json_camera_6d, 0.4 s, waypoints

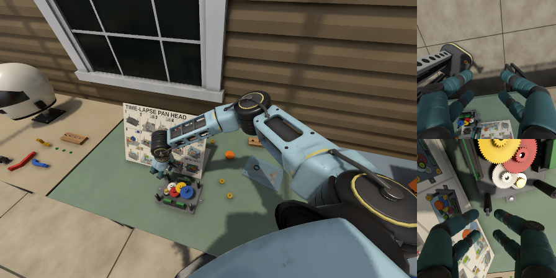R -201 138 670, -21 56 80, -51 64 -58, 21, tips 19 -19 131, 19 19 131, -19 18 131, -19 -18 131. L -500 318 121, 0 67 75, -91 -32 28, 40, tips 19 28 131, 19 -28 131, -19 -28 131, -19 27 131. Base. Head -30 48. Camera 675, 0 -67 -74
{"right": {"position": [-0.201, 0.138, 0.670], "rotation": [0.835, 0.529, -0.155, -0.511, 0.636, -0.578], "gripper": 0.021, "thumb": [0.019, -0.019, 0.131], "index": [0.019, 0.019, 0.131], "middle": [-0.019, 0.018, 0.131], "ring": [-0.019, -0.018, 0.131]}, "left": {"position": [-0.500, 0.318, 0.121], "rotation": [-0.423, 0.676, -0.604, -0.906, -0.317, 0.280], "gripper": 0.040, "thumb": [0.019, 0.028, 0.131], "index": [0.019, -0.028, 0.131], "middle": [-0.019, -0.028, 0.131], "ring": [-0.019, 0.027, 0.131]}, "base": [0.000, 0.000, 0.000], "head": [-0.524, 0.838]}

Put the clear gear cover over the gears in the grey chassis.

{"right": {"position": [-0.202, 0.120, 0.648], "rotation": [0.835, 0.527, -0.156, -0.510, 0.637, -0.579], "gripper": 0.021, "thumb": [0.019, -0.019, 0.131], "index": [0.019, 0.019, 0.131], "middle": [-0.019, 0.018, 0.131], "ring": [-0.019, -0.018, 0.131]}, "left": {"position": [-0.500, 0.318, 0.121], "rotation": [-0.423, 0.675, -0.604, -0.906, -0.317, 0.281], "gripper": 0.040, "thumb": [0.019, 0.028, 0.131], "index": [0.019, -0.028, 0.131], "middle": [-0.019, -0.028, 0.131], "ring": [-0.019, 0.029, 0.131]}, "base": [0.000, 0.000, 0.000], "head": [-0.523, 0.838]}
